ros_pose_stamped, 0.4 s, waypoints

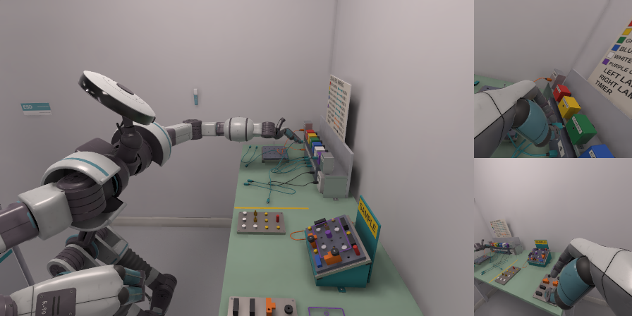R 397 -534 407, -6 70 -71, 97 21 13, 13, tips 22 34 153, 23 81 155, 8 54 93. L 773 844 177, 83 7 -56, 9 -100 0, 0, tips 22 -43 153, 24 -72 154, 9 -56 79. Base. Camera 653 -847 786, -15 91 -40, 99 14 -4
right_pose: {position: {x: 0.3972, y: -0.5341, z: 0.4070}, orientation: {x: -0.561, y: -0.735, z: -0.284, w: 0.255}}
right_gripper: {position: 0.0130}
right_thumb: {thumb_x: 0.0216, thumb_y: 0.0345, thumb_z: 0.1533}
right_index: {index_x: 0.0233, index_y: 0.0814, index_z: 0.1547}
right_middle: {middle_x: 0.0085, middle_y: 0.0543, middle_z: 0.0929}
left_pose: {position: {x: 0.7728, y: 0.8440, z: 0.1774}, orientation: {x: -0.882, y: -0.039, z: -0.469, w: 0.020}}
left_gripper: {position: 0.0005}
left_thumb: {thumb_x: 0.0216, thumb_y: -0.0432, thumb_z: 0.1531}
left_index: {index_x: 0.0244, index_y: -0.0721, index_z: 0.1542}
left_middle: {middle_x: 0.0086, middle_y: -0.0560, middle_z: 0.0789}
base: {forward: 0.0000, left: 0.0000, turn_left: 0.000}

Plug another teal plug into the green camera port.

right_pose: {position: {x: 0.3971, y: -0.5341, z: 0.4067}, orientation: {x: -0.561, y: -0.735, z: -0.284, w: 0.255}}
right_gripper: {position: 0.0131}
right_thumb: {thumb_x: 0.0216, thumb_y: 0.0339, thumb_z: 0.1525}
right_index: {index_x: 0.0232, index_y: 0.0815, index_z: 0.1547}
right_middle: {middle_x: 0.0084, middle_y: 0.0535, middle_z: 0.0929}
left_pose: {position: {x: 0.7971, y: 0.8435, z: 0.1754}, orientation: {x: -0.878, y: -0.075, z: -0.472, w: 0.039}}
left_gripper: {position: 0.0000}
left_thumb: {thumb_x: 0.0216, thumb_y: -0.0497, thumb_z: 0.1511}
left_index: {index_x: 0.0252, index_y: -0.0663, index_z: 0.1526}
left_middle: {middle_x: 0.0086, middle_y: -0.0553, middle_z: 0.0788}
base: {forward: 0.0001, left: 0.0000, turn_left: -0.001}
